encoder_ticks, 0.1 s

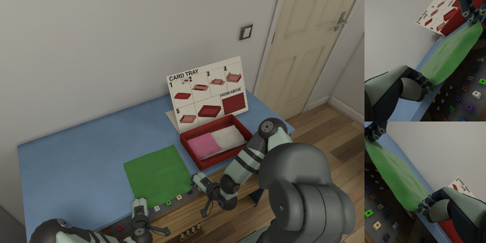R joints 103 25 44 132 37 81 -14, 460 -98 7, 46 7 -88, 87 13 47, 0, tips 12 38 102, 18 45 105, 4 44 104, -11 42 103. L joints 107 31 17 132 -50 64 -91, 464 125 10, 42 -11 -90, -87 24 -43, 0, tips 13 -37 103, 18 -47 105, 3 -45 103, -11 -43 103. Torso joints 735. Base. Camera 15 195 911, 62 -33 -71, -47 -88 0
3221,2330,2543,3550,2473,2968,1890,0,12,38,102,18,45,105,4,44,104,-11,42,103,3260,2406,2237,3552,1477,2772,1017,0,13,-37,103,18,-47,105,3,-45,103,-11,-43,103,735,0,0,2048

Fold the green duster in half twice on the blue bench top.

3220,2345,2558,3555,2476,2964,1875,0,14,49,97,17,36,101,4,42,103,-11,42,103,3273,2410,2241,3556,1504,2773,1038,0,15,-48,97,17,-38,102,3,-44,103,-11,-43,103,735,0,0,2048
